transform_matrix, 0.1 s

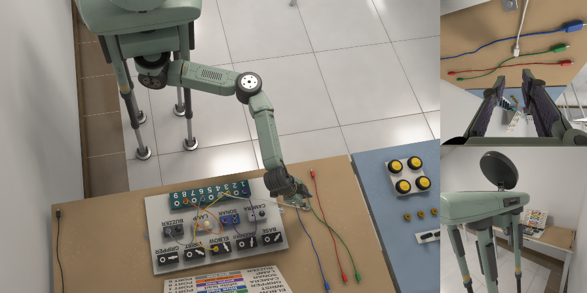R 803 457 116, 21 57 -80, -96 27 -5, 30. Base. Camera 1098 -32 1533, -38 15 -92, 24 97 6
matrix: -0.186 -0.961 0.206 0.803 -0.777 0.272 0.567 0.457 -0.601 -0.054 -0.797 0.116; gripper: 0.030
base: 0.000 0.000 0.000

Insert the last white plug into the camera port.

matrix: -0.257 -0.940 0.224 0.803 -0.722 0.340 0.602 0.467 -0.643 -0.007 -0.766 0.101
